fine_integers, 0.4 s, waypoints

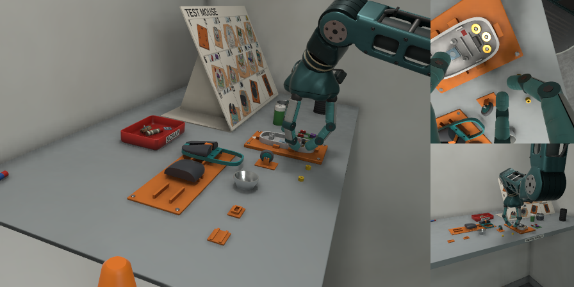R 246 -280 48, 1 0 -100, 11 99 0, 59, tips 0 -81 152, 14 8 152, -14 8 152. Base. Camera 633 317 307, -31 -87 -38, -95 30 8
24601,-27970,4754,1735,31318,18,5912,0,-8144,15211,1393,804,15240,-1391,803,15235,0,0,0

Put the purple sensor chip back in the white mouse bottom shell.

23754,-30181,5538,1925,31293,13,5396,0,-4817,15248,2288,1265,13652,-2286,1264,13648,0,0,0
